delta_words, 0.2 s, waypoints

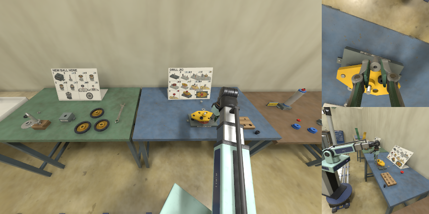R 354 580 448, 0 100 0, -93 0 -37, 20. Base. Camera 716, 0 71 71, 100 0 0

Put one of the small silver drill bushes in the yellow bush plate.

R right 8 up 4 away 41 ccw 7 close 9 B500500500
